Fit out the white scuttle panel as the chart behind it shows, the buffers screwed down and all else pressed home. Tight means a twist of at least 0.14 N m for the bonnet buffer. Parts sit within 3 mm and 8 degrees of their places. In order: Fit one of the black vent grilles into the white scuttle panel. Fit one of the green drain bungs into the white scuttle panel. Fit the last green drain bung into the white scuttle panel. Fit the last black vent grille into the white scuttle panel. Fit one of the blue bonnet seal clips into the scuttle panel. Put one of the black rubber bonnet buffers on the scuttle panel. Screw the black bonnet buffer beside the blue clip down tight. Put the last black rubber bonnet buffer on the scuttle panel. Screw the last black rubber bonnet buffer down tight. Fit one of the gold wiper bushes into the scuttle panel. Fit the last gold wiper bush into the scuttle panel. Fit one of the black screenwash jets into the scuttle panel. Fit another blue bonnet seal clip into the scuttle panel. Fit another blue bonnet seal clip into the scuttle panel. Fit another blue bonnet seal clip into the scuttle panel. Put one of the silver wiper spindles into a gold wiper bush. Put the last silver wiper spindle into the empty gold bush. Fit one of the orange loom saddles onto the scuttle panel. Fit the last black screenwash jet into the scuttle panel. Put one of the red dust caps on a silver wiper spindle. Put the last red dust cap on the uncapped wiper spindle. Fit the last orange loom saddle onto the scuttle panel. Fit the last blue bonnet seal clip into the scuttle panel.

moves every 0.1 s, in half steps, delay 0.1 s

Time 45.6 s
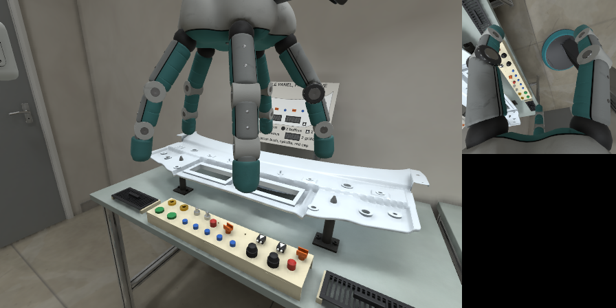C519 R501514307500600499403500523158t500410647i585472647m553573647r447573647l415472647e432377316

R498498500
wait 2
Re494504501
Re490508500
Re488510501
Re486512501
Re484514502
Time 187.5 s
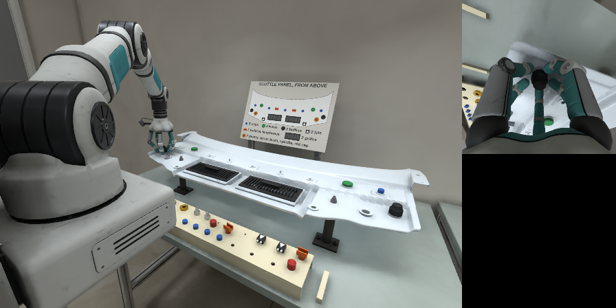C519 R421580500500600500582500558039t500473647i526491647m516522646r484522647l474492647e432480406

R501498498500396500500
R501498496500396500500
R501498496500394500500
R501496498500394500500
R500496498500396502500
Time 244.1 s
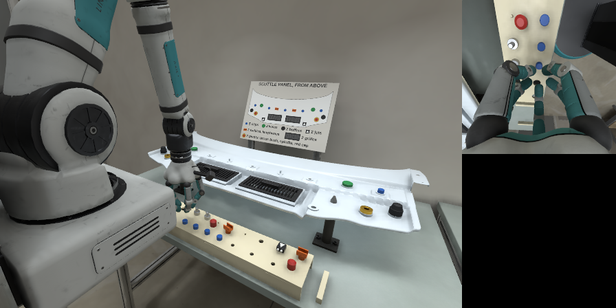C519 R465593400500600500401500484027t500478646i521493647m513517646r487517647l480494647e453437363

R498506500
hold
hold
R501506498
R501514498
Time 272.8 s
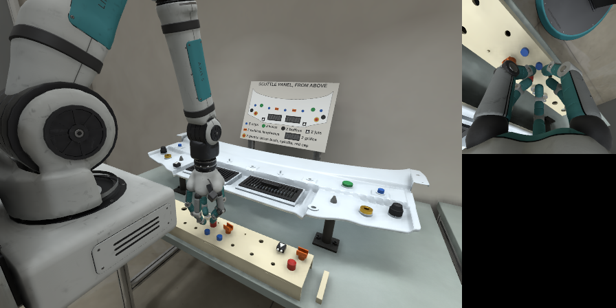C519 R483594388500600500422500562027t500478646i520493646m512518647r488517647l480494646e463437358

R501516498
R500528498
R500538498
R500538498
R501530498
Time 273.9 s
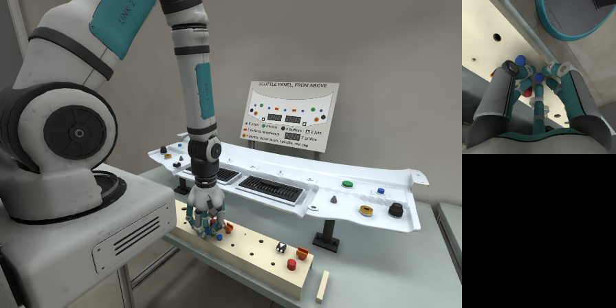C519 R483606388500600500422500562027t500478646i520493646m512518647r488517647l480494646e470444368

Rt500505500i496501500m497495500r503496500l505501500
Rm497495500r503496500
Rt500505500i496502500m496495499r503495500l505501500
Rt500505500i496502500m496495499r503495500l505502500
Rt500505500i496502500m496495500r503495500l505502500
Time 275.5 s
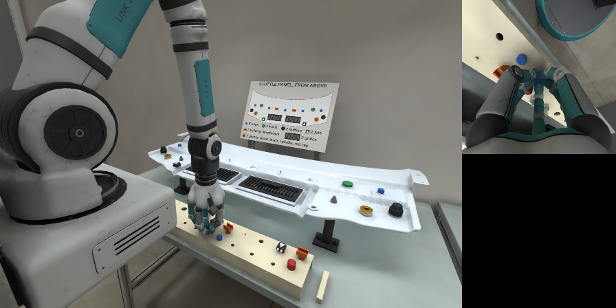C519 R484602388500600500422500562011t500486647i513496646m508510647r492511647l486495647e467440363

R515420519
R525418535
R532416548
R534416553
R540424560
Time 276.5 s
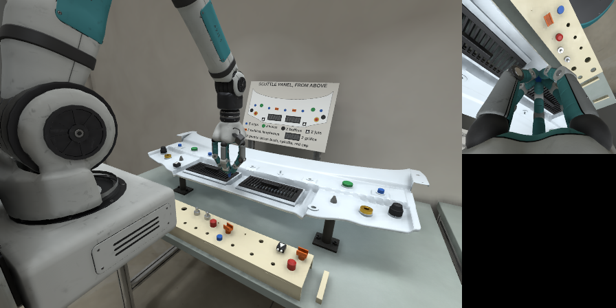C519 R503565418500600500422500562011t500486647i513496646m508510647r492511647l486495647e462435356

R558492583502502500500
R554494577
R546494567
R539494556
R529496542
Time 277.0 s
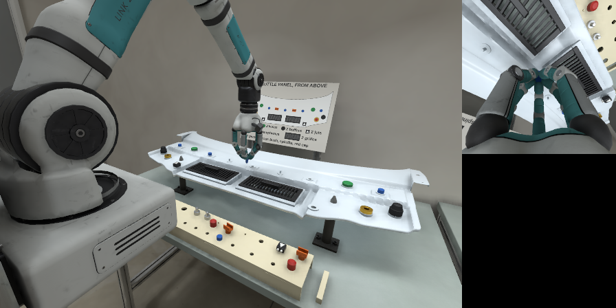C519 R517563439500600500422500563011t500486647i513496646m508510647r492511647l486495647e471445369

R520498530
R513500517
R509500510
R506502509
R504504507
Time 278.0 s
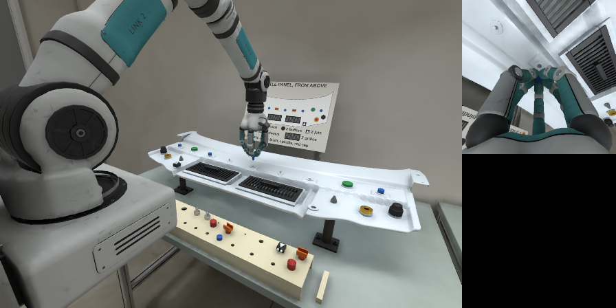C519 R522565448500600500422500563011t500486647i513496646m508510647r492511647l486495647e474450375

R499510496
R500520498501500498500
R500524498
R499522496
R499518496
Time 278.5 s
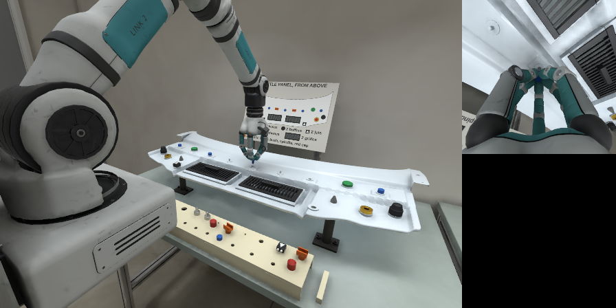C519 R522570448501600501422500563011t500486647i513496646m508510647r492511647l486495647e474451376

R500514498
R500512498
R501510498
hold
hold
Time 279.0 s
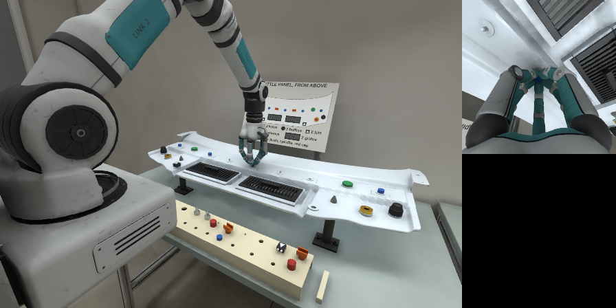C519 R522574448501600501422500563011t500486647i513496646m508510647r492511647l486495647e475453377

hold
R500508498t499520487i476507483m484478481r516477481l526509481
R500516498t499530477i464511467m477468465r524467464l538513465
R501520496t499534472i460513460m474465457r526464456l542514457
R501522496t499533472
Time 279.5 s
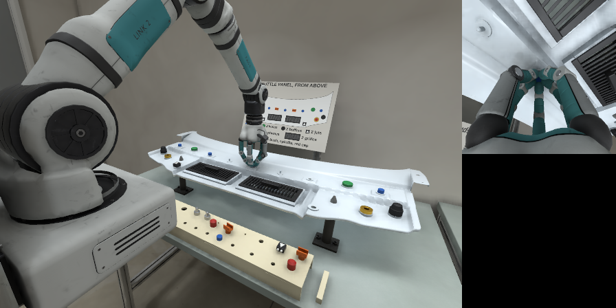C519 R522575448501600501422500563009t500487646i512496645m507510646r493510647l487497646e476453378

R501530496t499532473l542512458
R501532498t500531475i461512460m474465456r526464456
R501532498
hold
R501526498
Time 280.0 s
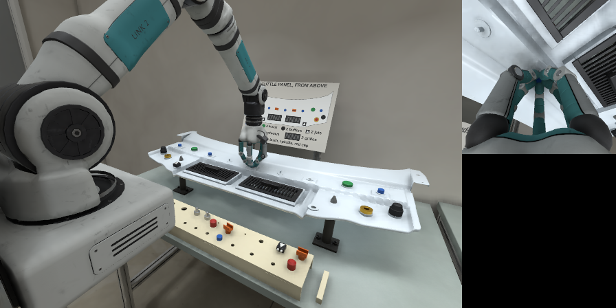C519 R522576448502600502422500563009t500487645i512497645m507510646r493511646l487497646e476454378

R501520498
R501510498
R501500498
R501498498
R501500496t500528478i463512464m475467460r524466459l538511462
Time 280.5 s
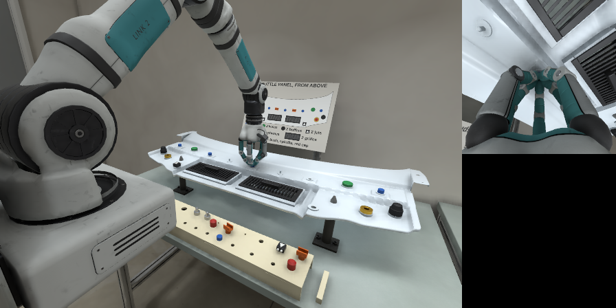C519 R522575448501600501422500563002t500491643i511497644m507507645r495508645l490497645e475453378

R503502495t500527478i462512462m475468460l539512461
Ri462512461m475468459r523467459l539512460
hold
hold
R501498496
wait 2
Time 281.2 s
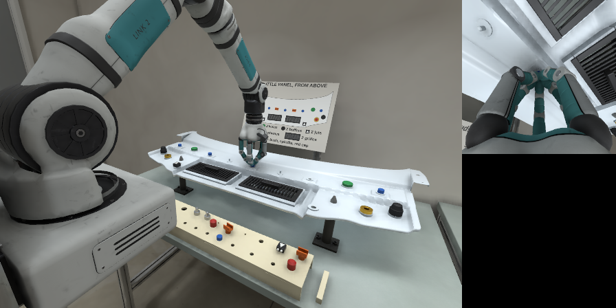C519 R522575448501600501422500563003t500491644i510497644m507507645r495508645l490497645e475453377

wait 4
Ri463512461m474468459r522467459
Rt500526478i464512462m475468460r522467460l538511461
Rt500517487i474509476m480476475r515475475l528508475
Rt500500497i494502494m493495493r502494493l507502493
Rt500489503i510497502m502508501r492507501l491497501
R501498498t500487503i512497503m504510502r490509502l489496502
Rt500491503m504508503r492508503
R500496498i505499502r496504502l495498502
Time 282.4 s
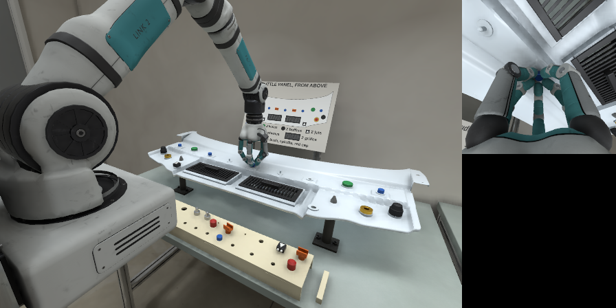C519 R522575448501600501422500563023t500479646i520494646m509515646r487515646l481494646e475453378

R499488496r500501501
R499478494t500501500i499500500m499498500r501500500l501500500
R492468485i498500500m500499500
R480464476500502500500t500509496i487504493m492488493r509489493l513504493
R459476461500504500500t500500501i499500500m500499500r502499500l501500500
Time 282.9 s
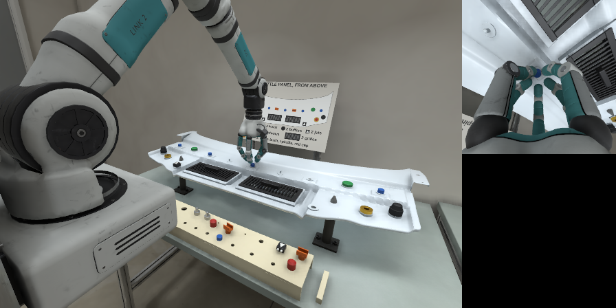C519 R519569446501600501423500563019t500482645i518495646m508513646r488514645l482494645e473449374

R443492446500506500500t500499500i499500499m500498499r501500499l501500499
R435500436502506500500t500509495i487504492m492489492r508490492l513504492
R427502430502508501500t500500501i502499502m503503502r500502502l498500502
R424504426500508502500t500501500i499500500m500499500r501499500l501500500
R424506428500508500500t500501500i498501499m500499499r502498499l501501500
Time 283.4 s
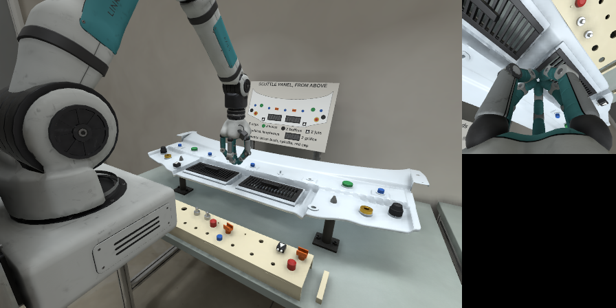C519 R501568429501600502427500568012t500484645i514495644m507510644r491511645l487495644e462438361

R425512430500508500500t500498501i503499502m503505502r498503502l497499502
R425522432502508501500t500504499i495502498m497497498r504496498l505502498
R428538442502510501500t500510495i487505492m492489492r509488492l513505492
R433552455504510501500t500498502i503499502m503504502r498503502l496499502
R445562470504508501500l493498504
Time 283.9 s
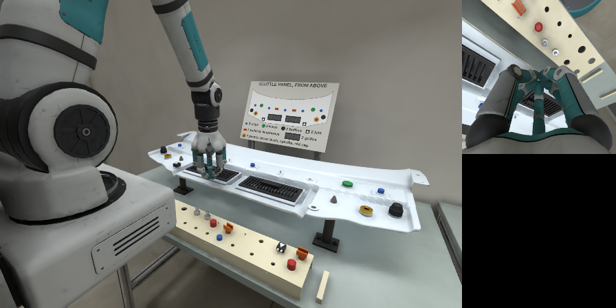C519 R481577413502600505433498574006t500488644i510496643m506508643r493509644l490497643e454433354

R458562482504506499500
R470552489504504499500
R480538493504504501500t500499500
R486526495
R493516498502500500500
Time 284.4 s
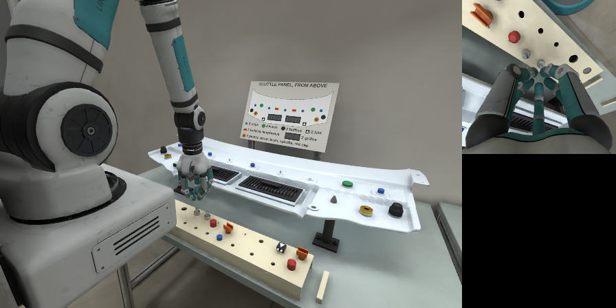C519 R473590410503600507436496577018t500483647i516494646m510514646r490514646l484495647e455437363

R496512499502500500500
R496510501
R499508502
R500506502
hold
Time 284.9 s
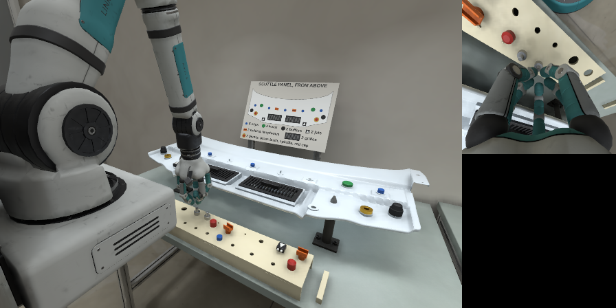C519 R472593411503600508437496577019t500483647i516494646m510514646r490514646l484495647e456438366

hold
R501500498
R502510500
R502520500
R502530500
R502536500
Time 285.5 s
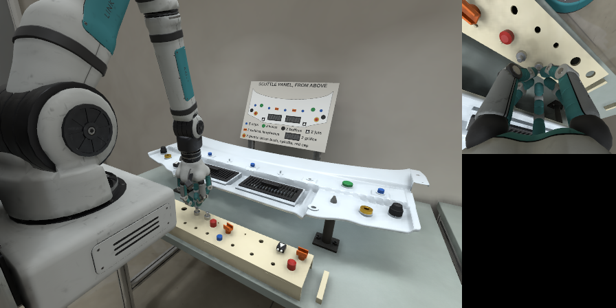C519 R472597412503600508436496577019t500483647i516494646m510514646r490514646l484495647e457441370

R502530500
R502518500
R501508498
hold
R500498498
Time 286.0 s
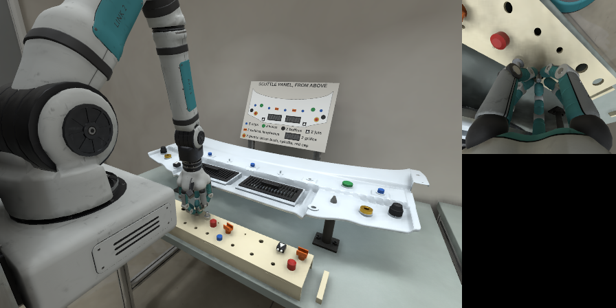C519 R472603412503600508436496577019t500483647i516494646m510514646r490514646l484495647e459445375

Rt500502500i499501500m500499500r501499500l501501500
Rt500505500i496502500m498497500r503496500l505502500
Rt500505500
Rt500505500i496502500m497497500r503496500l505501500
Rt500505500i495501500m497496500r503496500l505501500
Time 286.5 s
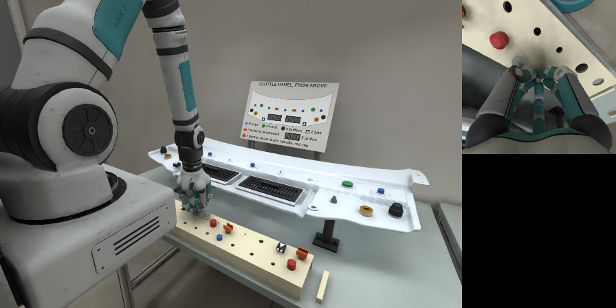C519 R472603412503600508436496577011t500487647i513496646m509512646r492511647l487496647e459445375

Rt500505500i495501500r503495500l506502500
Rt500500499i495501500m497496500r500499499l506502499
Rt500503499i497501499m499498499r502497498l504501498
Rt500513493i485505490m491487490r511485489l516505489
Rt500522486i473509478m484477479r518475478l528509477
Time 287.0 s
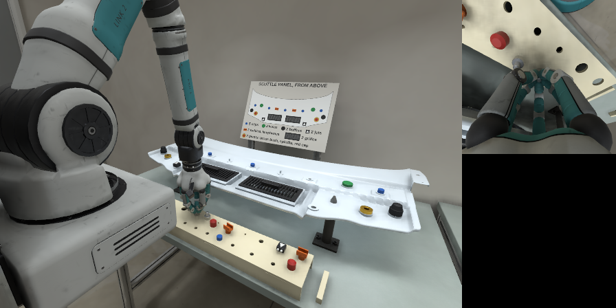C519 R472603412503600508436496577007t500489647i510497648m507510647r493510648l489497648e459444375

Rt500523483i470510474m482475475r520473474l531510473
Rt500519487i475508480m485479481r516478480l526508480
Rt500518488i476507481
hold
hold
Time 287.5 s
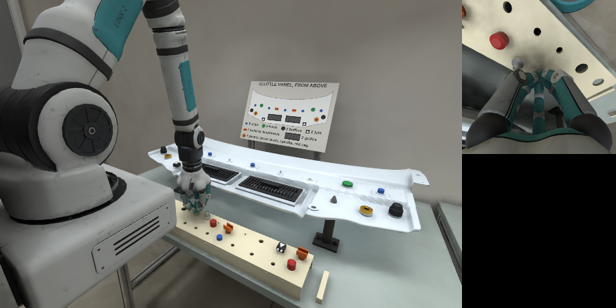C519 R472603412503600508436496577004t500491646i509497646m507509646r494509647l491498647e459445375

R501486496
R501472496
R499458494
R499448494t500519487i474508480m483479480r518477479l527508479
R495444497t500522484i471509476m481476476r519474475l530509475
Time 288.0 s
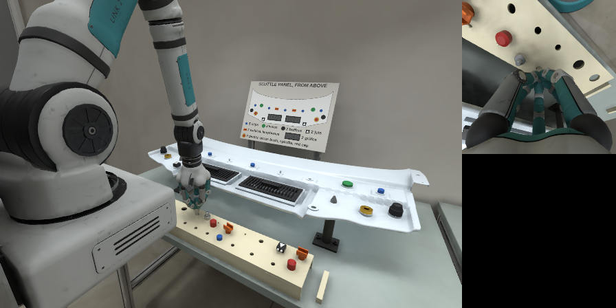C519 R472596412503600508436495577004t500491646i509497646m507508646r494508647l491497647e456439367

R490442502t500524483i469510473m480474473r521472472l532509472
R477436522498500500500t500525481i468511471m479473471r522471470l534510470
R465430540496500501500
R456424548497500503500
R453422551497500503500
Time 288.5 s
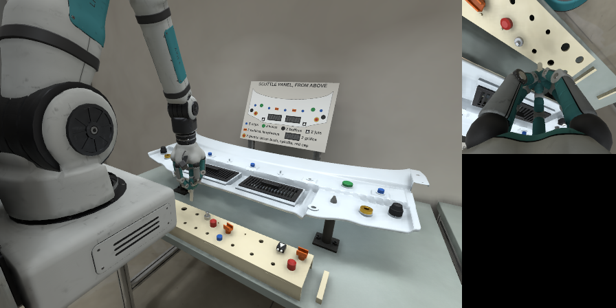C519 R466579418503600507436497577003t500492646i509497646m506509646r494508647l491498647e448433355

R452424555497500503500
R451430560497500503500
R451440570497500503500
R451452578497500503500
R451468586
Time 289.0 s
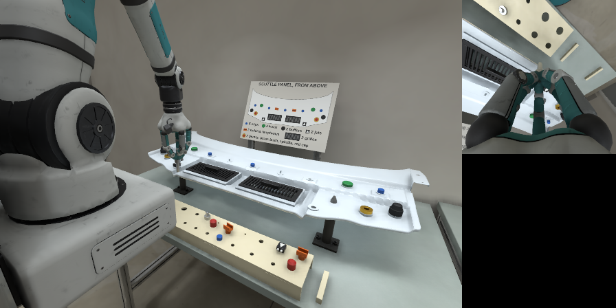C519 R452560436501600503437498577003t500492646i509498646m506509646r494508647l491497647e444433357

R452482590498500500500
R457494593
R460500595
R461502592500500502500
R462504586
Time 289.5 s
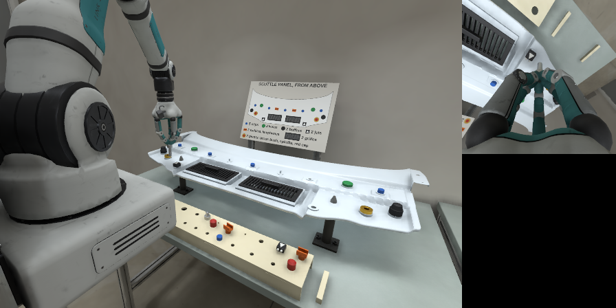C519 R439558462501600501437500577003t500492646i509498646m506509646r494508647l491497647e440443376

R467504574
R472502561
R480500544500500500500
R489500530
R492500518
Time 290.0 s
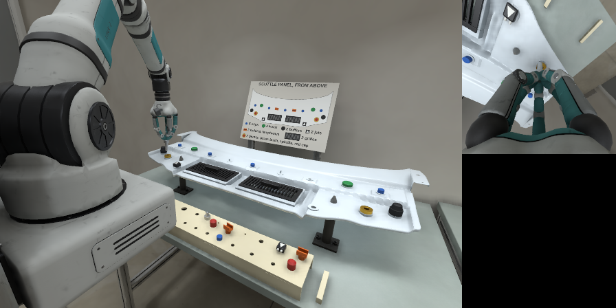C519 R432559480501600500437501577003t500492646i509498646m506509646r494508647l491497647e437453388

R495500512
R496502509
R498504509t500524482m478473470r523472469l533511470
R499506504
R500506502
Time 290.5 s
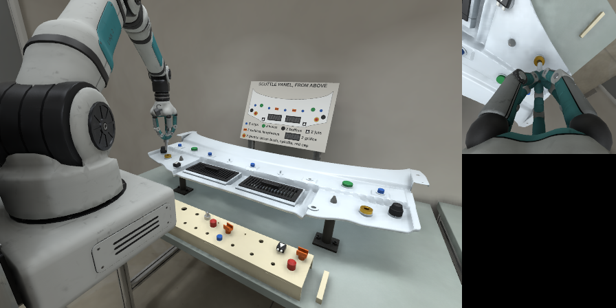C519 R431561483501600500437500577003t500492646i509498646m506509646r494508647l491497646e437456390

hold
hold
hold
hold
R500506498505500497500
R499514496509500494500
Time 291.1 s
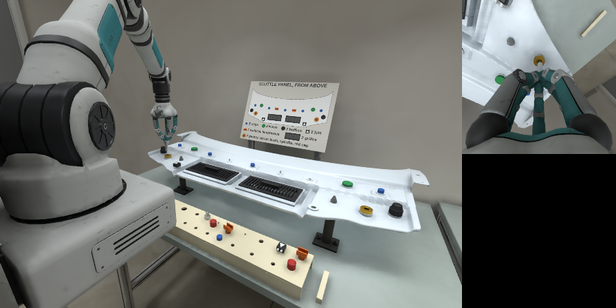C519 R431562484501600501437500577003t500492646i509498646m506509646r494508647l491497646e436456390

R499516494509500496500
R501514496
R501514496502500500500
R501512498
R501508498
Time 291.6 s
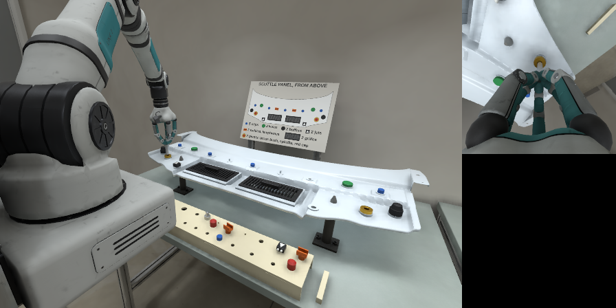C519 R430566484504600506437498577003t500492646i509498646m506509646r494508647l491497646e436456390

R501506498
Ri468509472r524472470l532512471
hold
hold
hold
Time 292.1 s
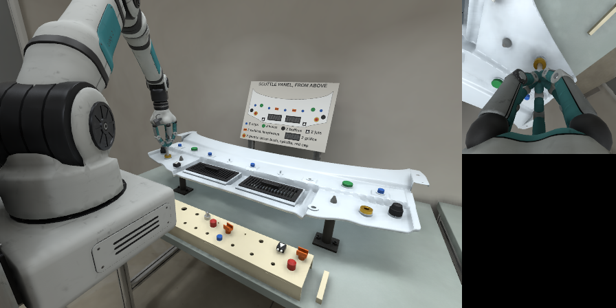C519 R430568484504600506437498577003t500492646i509497646m506509646r494509647l491498646e436456391

R499508496
R501518496
R501526498
R501528498
R500524498
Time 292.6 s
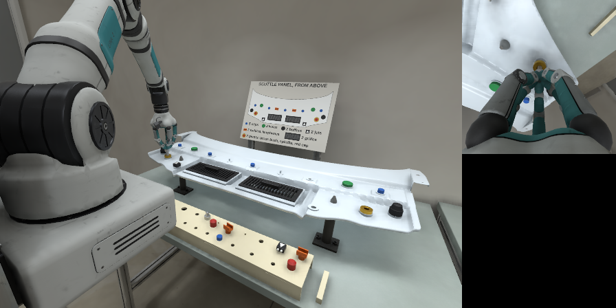C519 R430573484504600506437498577003t500492646i509497646m506509646r494509647l491498646e435459393

R499516496
R499504496t500523483i468510472m479472470r524472469
R499500496
hold
hold
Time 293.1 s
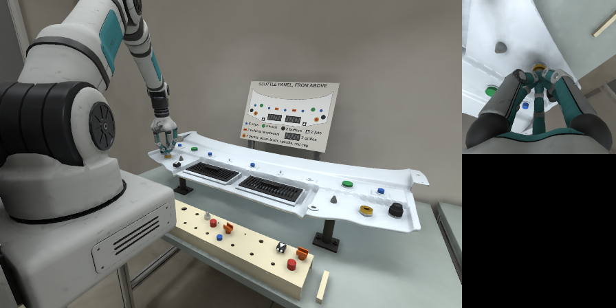C519 R430575484504600506437498577003t500492646i509497646m506509646r494508647l491498646e435459393

R501498498
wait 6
Ri469511472m479472470r525472469l531512471
Rt500516489i477509482m485479481r519479481l523509482
Rt500504497i494503496m495493495r507493495l506504496
Rt500498500i502501500m500501500r502500500l498501500
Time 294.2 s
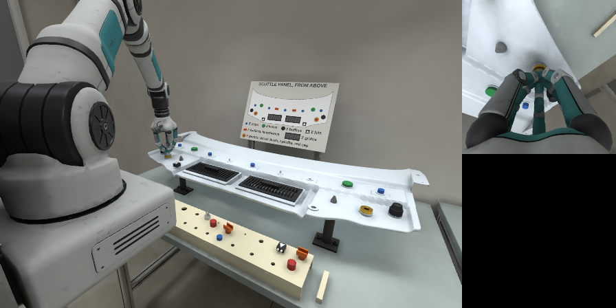C519 R431575484504600506437498577005t500491646i510497646m507509646r494509647l491498647e435459393

Ri503501500r502500500l497501500
Rt500499500r502501500
Rt500499500i502501500m500501500r501500499l498501500
Rt500497499i503499500m501502499r499502498l497499500
Rt500495499i504499500m503504499r498503498l495498500
Ri503499500m502503500l496498500
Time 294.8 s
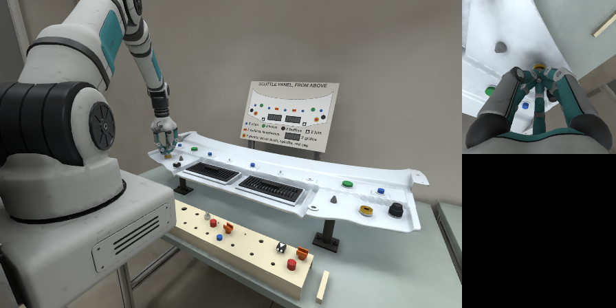C519 R431575484504600506437498577011t500487646i514497647m508511646r493512647l486498647e435459393

Rm501501500r499501500l498499500
R501494498t500499501i501499500m500500501l500499500
R501486496i500499500r499500501
R500476494t500499500i501499500m501501500r498501500l499499500
R506466484t500499500i501499500l499499500
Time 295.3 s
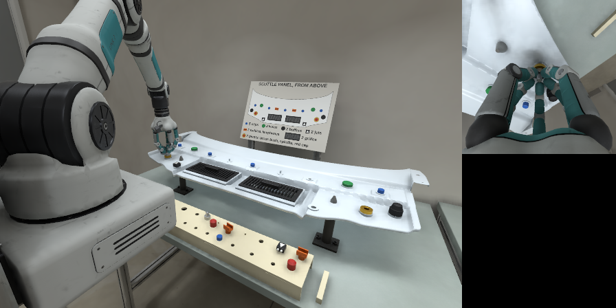C519 R431574484504600506437498577017t500483647i516496646m510514647r492513647l484496647e436458392

R513462470
R524474449i500499500l500499500
R534490430498500500500r499500500
R543500415
R547502408499500502500
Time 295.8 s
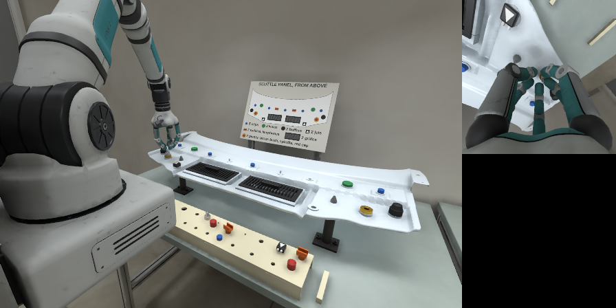C519 R437568471503600506437498577019t500482646i517495646m510514646r490514646l483495647e439447381

R549502405497500503500
R546502404
R546504404
R549506405498500500500
R552512409
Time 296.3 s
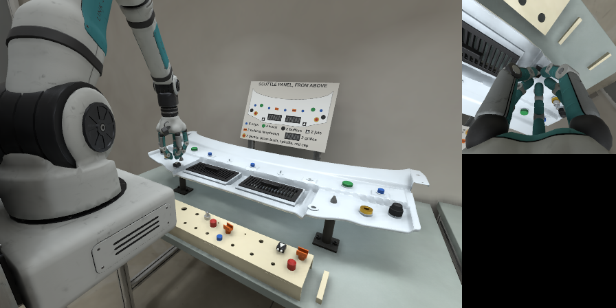C519 R449570445502600504437498577019t500482646i517495646m510514646r490514646l483495647e444437366

R554518412
R555526416500500500500
R558534418
R559542423501500498500
R559546430503500497500
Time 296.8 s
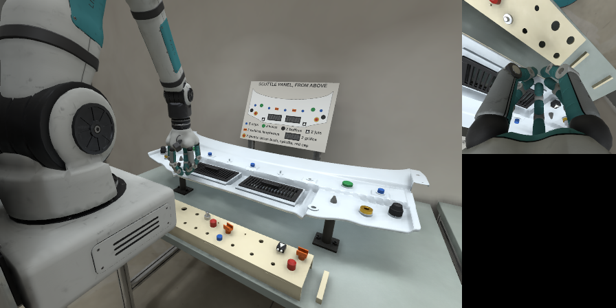C519 R465577422501600505437497577019t500482646i517495646m510514646r490514646l483495647e450434358

R556546437503500497500
R551542442
R542534453501500498500
R532526463
R521520476501500498500
